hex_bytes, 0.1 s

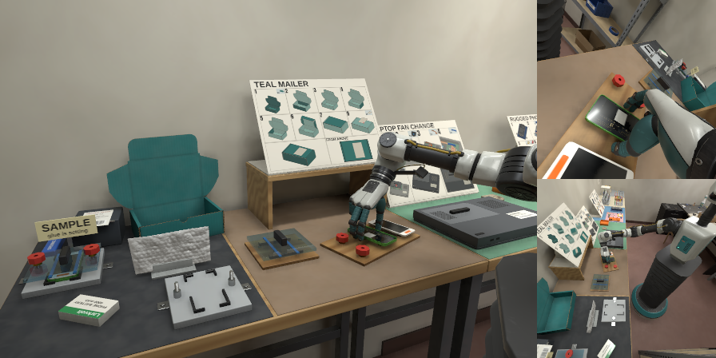R 267 400 885, -2 100 -2, -79 -2 -62, 71, tips 15 4 125, 24 90 125, 6 90 125, -10 40 66, -21 39 60. Base. Camera 427, 0 27 96, 100 1 0

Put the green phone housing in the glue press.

8008018068008008004627FE8158008007E58008067E0800800800800800800800800800800
